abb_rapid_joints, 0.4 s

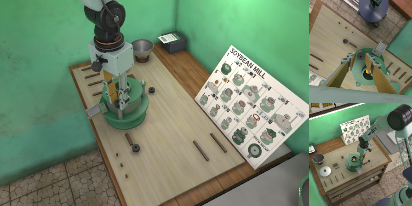R joints -16 31 123 0 26 169, 624 171 194, 0 0 -100, -45 89 0, 40. Torso joints 230. Base. Camera 463 -462 835, 31 62 -72, 90 -44 0
MoveAbsJ [-16.1,30.6,123.2,0.0,26.2,169.5], vmax, fine, tool0;
g_MoveTo 40.0;
Set_torso [230.0];
Set_base [0.0,0.0,0.0];

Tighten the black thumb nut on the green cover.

MoveAbsJ [-16.1,30.6,123.2,0.0,26.2,152.4], vmax, fine, tool0;
Set_base [0.0,0.1,0.0];
